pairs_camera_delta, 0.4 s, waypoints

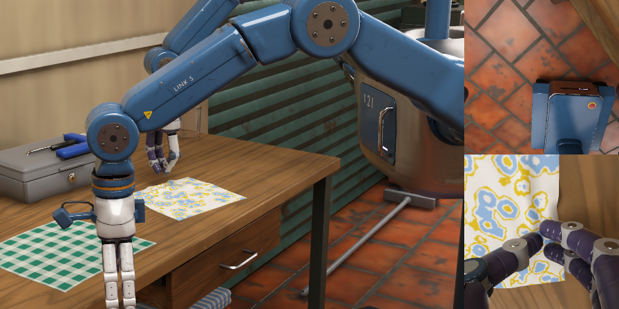R -154 28 1673, -1 96 29, -67 -22 71, 0, tips 0 -8 144, 12 6 146, -12 9 146. L -166 193 1066, -1 96 29, -22 -29 93, 126, tips 0 75 145, 12 -74 147, -12 -74 147. Camera 567, 1 -96 -29

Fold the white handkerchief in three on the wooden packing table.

R: position x=-2 y=+33 z=+6 rotation rx=+0.1 ry=-2.1 rz=-0.2 grip=+35 thumb thumb_x=+0 thumb_y=-19 thumb_z=+1 index index_x=+0 index_y=+18 index_z=+1 middle middle_x=+0 middle_y=+15 middle_z=+1 | L: position x=-1 y=+0 z=+0 rotation rx=+0.0 ry=+0.0 rz=+0.1
